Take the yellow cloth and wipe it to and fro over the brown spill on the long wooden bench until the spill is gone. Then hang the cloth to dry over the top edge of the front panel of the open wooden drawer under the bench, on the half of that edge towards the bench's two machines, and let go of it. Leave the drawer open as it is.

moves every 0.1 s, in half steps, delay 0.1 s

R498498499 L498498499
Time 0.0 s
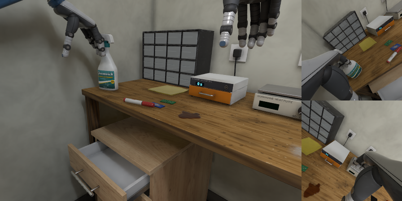C518 R562502380500600500570500572136t521485675i530648677m506649678r482650673l460647646e542438245 L434516446500600500430500428136t521515675i530352677m506351678r482350673l460353646e322495374

R498498499
R498496499
Re501508506 Le507508507
Re503512507 L498496499e509514511
Re504516505 Le511520512
Re506514506 Le512520515
Re506518506 Le512524515
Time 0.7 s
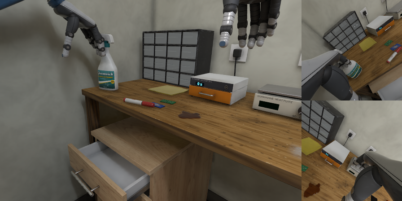C518 R562502380500600500570500572136t521485675i530648677m506649678r482650673l460647646e542440245 L434516446500600500430500428136t521515675i530352677m506351678r482350673l460353646e323498375

Re506520506 Le514528519
Re507522507 Le515530520
Re506524509 Le517534521
Re506528509 Le519536522
Re506528509 Le519538525
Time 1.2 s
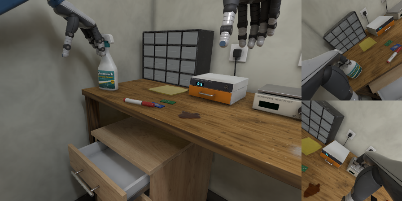C518 R562502380500600500570500571136t521485675i530648677m506649678r482650673l460647646e544445245 L434515446500600500430500428136t521515675i530352677m506351678r482350673l460353646e325505378

Re508528510 Le521538526
R497496498e508528510 Le523536527
Re508528510 Le523536527
Re507528512 Le522534529
L497500501
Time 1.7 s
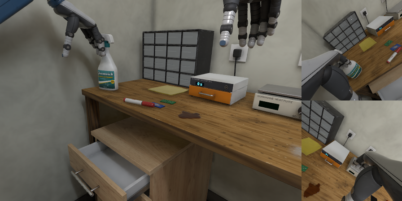C518 R562501380500600500570500571136t521485675i530648677m506649678r482650673l460647646e546450245 L434515445500600500430500428136t521515675i530352677m506351678r482350673l460353646e328513383

hold
hold
hold
hold
Le509506497
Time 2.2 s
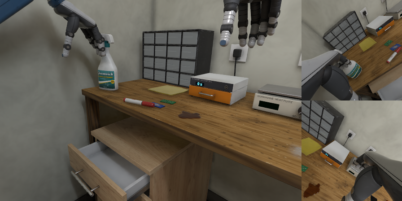C518 R562502380500600500570500572136t521485675i530649677m506649678r482650673l460647646e545450245 L434515445500600500430500428136t521515675i530352677m506351678r482350673l460353646e328513383

Le525514481
L498498499e538520468
Le547520462
Le540516469
hold
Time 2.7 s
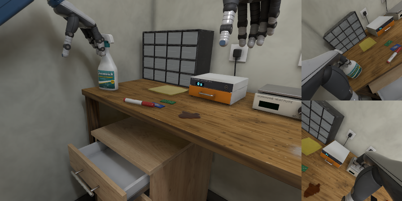C518 R562502380500600500570500572136t521485675i530649677m506649678r482650673l460647646e545450245 L434515446500600500430500428136t521515675i530352677m506351678r482350673l460353646e334516377

hold
R496498499
hold
hold
hold
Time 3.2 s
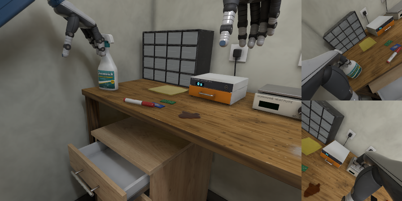C518 R562502380500600500570500572136t521485675i530649677m506649678r482650673l460647646e545451245 L434515446500600500430500428136t521515675i530352677m506351678r482350673l460353646e336517375

R498500499
R498504499e498512506 Le508508506
R497514501e498520506 Le510516509
R497522501e500528507 L498496499e515522517
R498528499e501532506 Le519526522
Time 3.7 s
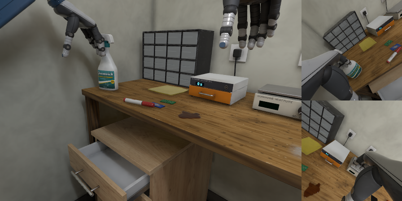C518 R562503380500600500570500572136t521485675i530649677m506649678r482650673l460647646e545452245 L434515445500600500430500428136t521515675i530352677m506351678r482350673l460353646e337518375

R498532499e499538504 Le522532525
R498538499e499542504 Le521532526
R498538499e498544506 Le522532529
R498538499e499544504 L498498499500500500500e523532530
R496536499e501542506 Le523532527
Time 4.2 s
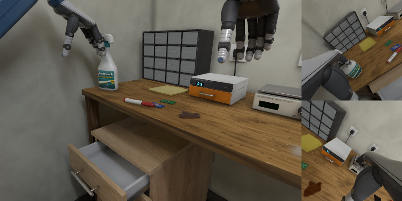C518 R562513380500600500570500572136t521485675i530649677m506649678r482650673l460647646e545461245 L434515445500600500430500428136t521515675i530352677m506351678r482350673l460353646e341526381

R498532499e501538506 L497498501e522526525
R498526499e499532504 L497498501e520520521
R498520499e499526504 Le515516517
R496512499
hold
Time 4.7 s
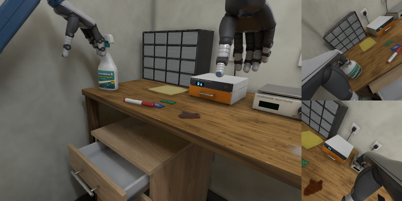C518 R562521380500600500570500572136t521485675i530649677m506649678r482650673l460647646e545470245 L434515446500600500430500428136t521515675i530352677m506351678r482350673l460353646e345533386

hold
hold
R498500499
hold
hold
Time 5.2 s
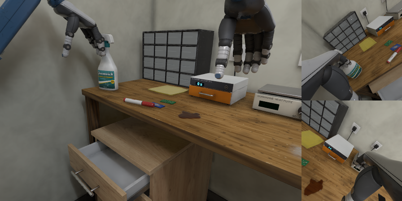C518 R562522380500600500570500572136t521485675i530649677m506649678r482650673l460647646e545471245 L434515445500600500430500428136t521515675i530352677m506351678r482350673l460353646e345533386

R494496506t500501500i500499500m500499500r500499500l500499500
R487496515t500501500i500499500l500499500
R480496533t500503501i500498501r500497500l500498501
R474496545501500498500t500503501i500497501r500499500l500501500
R467496560t500505501i500495501m500496500r500497500l500499501
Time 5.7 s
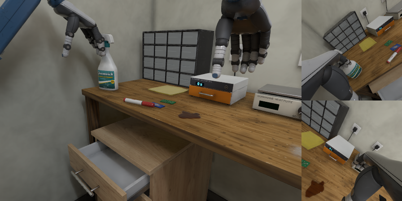C518 R561522382500600500570500572136t521486675i530647677m506649678r482649673l460646646e545471248 L434515445500600500430500428136t521515675i530352677m506351678r482350673l460353646e345533386

R459494571m500495500r500496500l500498501
R455494581501502498500t500505500i500495500m500495500r500495500
R453496584m500495500r500495500l500498501
R453498584t500505500i500496500m500495500r500495500l500497502e478516594
R456494584t500504500i500497500m500495500r500495500l500495503
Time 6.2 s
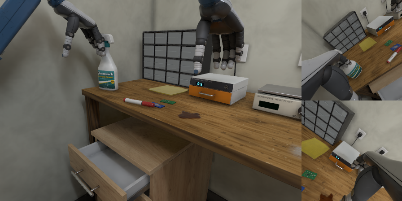C518 R552522399500600500571500571127t522493677i530640678m506643678r482643673l460644648e542474267 L434515446500600500430500428136t521515675i530352677m506351678r482350673l460353646e345533386

R457494582t500505500i500496500m500495500r500495500l501495503
R460494581t500504500i500496500m500495500r500495500l501497501
R461496582502502497500t500505500i500496500m500495500r500495500l500497501
R465498585t500504500i500496500m500495500r500495500l500497502e461502590
R465498587t500505500i500496500m500495500r500495500l500494503
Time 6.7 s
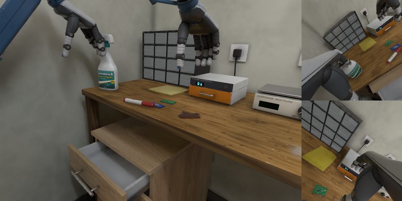C518 R541521423500600500571500571111t522501677i530633678m506634678r482634673l461637651e536474290 L434515446500600500430500428136t521515675i530352677m506351678r482350673l460353646e345533387

R468500587t500504500i500496500m500495500r500495500
R469502585504502498500t500504500i500496500m500495500r500495500l500496502
R469506583t500504500i500496500m500495500r500495500l500496502e460478581
R469510583t500504500i500496500m500495500r500495500e467452581
R471514582t500504500i500496500m500495500r500495500l500495501e470432581
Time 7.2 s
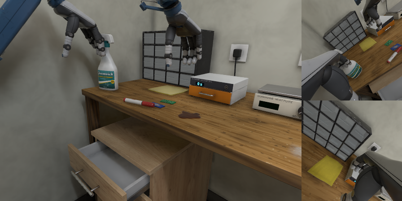C518 R532522445500600500572500570097t522507677i530626678m506626678r483625673l461630654e526471311 L434516446500600500430500428136t521515675i530352677m506351678r482350673l460353646e345533386

R475520580t500504500i500494500m500495500r500495500l500496500e458446580
R477530576t500504500i500496500m500495500r500495500
R482546570504502498500t500507500i500494500m500495500r500495500l499499498
R483562561t500504500m500495500r500495500l499498498
R488568543t500504500i500496500m500495500r500495500l499496498e434504552
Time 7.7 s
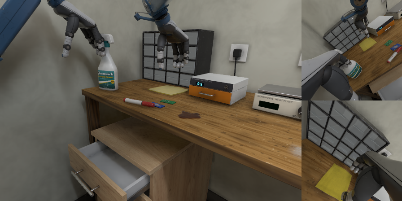C518 R526530466501600499572500570082t522514677i529619678m506618678r483617673l462620657e513461331 L434515446500600500430500428136t521515675i530352677m506351678r482350673l460353646e346533387

R492566523507502497500t500504500i500495500m500495500r500495500l500499499e451500537
R500550507i500495500m500495500r500496500l500497500
R498540499t500504500i500495500l500497500
R501524496t499504500l500497500
Rt500507499i500496499m500498499
